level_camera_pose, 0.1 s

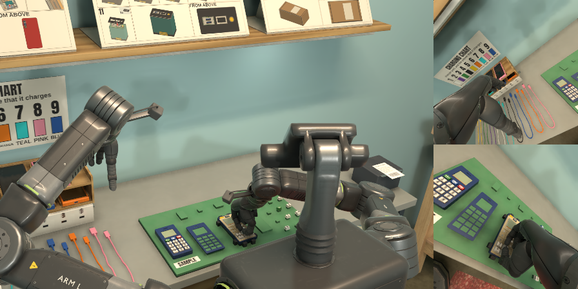R 128 834 1077, 13 98 -15, -45 19 87, 0, tips 18 36 106, 19 56 108, 6 44 68, -10 41 60, -21 41 54. L -214 561 915, 0 100 0, 49 0 -87, 96, tips 15 12 123, 21 -106 124, 4 -106 125, -13 -107 122, -28 -104 102. Base. Camera 864, 3 46 89, 100 -6 0
R532709519513598485455519587000t500500500i500500500m500500500r500500500l500500500 L446640479500600500549500413096t500500500i500500500m500500500r500500500l500500500 B500500500

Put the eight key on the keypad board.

R532709519513598485455520587000t500502499i501498499r500500501
